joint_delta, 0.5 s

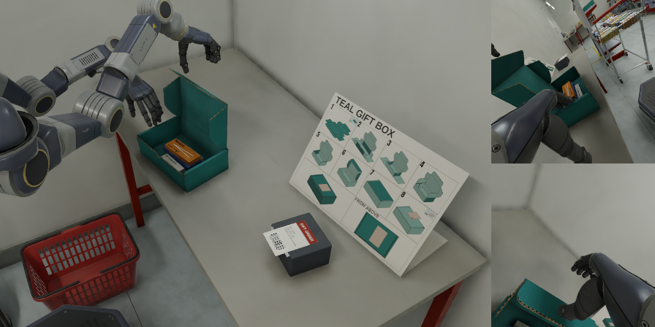R joints -37 76 13 40 -30 -76 22, 674 109 1099, 7 0 -100, 100 6 7, 70, tips 15 4 124, 21 89 125, 4 90 125, -12 90 122, -28 90 109. L joints 33 49 -24 44 67 -101 -97, 537 255 882, -2 -22 -97, -7 97 -22, 96, tips 15 12 123, 21 -104 125, 4 -106 125, -13 -107 122, -28 -103 103. Torso joints 632. Base. Camera 21 -927 1774, 47 59 -66, 78 -63 0

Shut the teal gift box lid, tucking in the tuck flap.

Rt500499500i500500501m500500500r500500500l500501500 L498508514447521499457500t500500500i500499500m500500500r500500500l500499500 B500500500
